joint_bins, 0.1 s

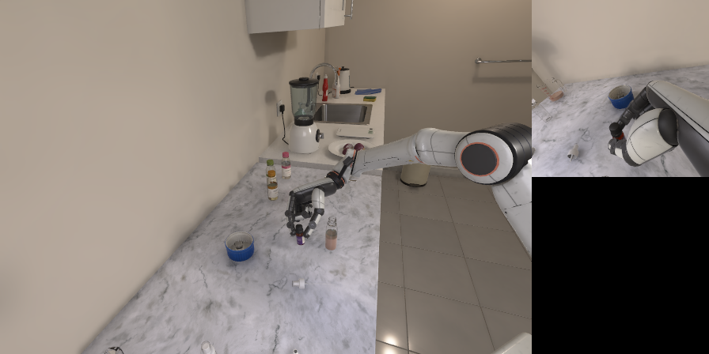R joints 0 40 81 34 96 -83, 618 245 69, -60 54 -59, 67 75 0, 8, tips 21 47 177, 22 87 178, 10 65 89, -15 60 80, -31 59 72. Torso joints 453. Camera 72 555 612, 81 -32 -49, -40 -92 -7

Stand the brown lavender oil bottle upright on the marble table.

127 130 127 128 128 126 0 128 128 128 128 128 128 128 128 128 128 128 128 128 128 128 128
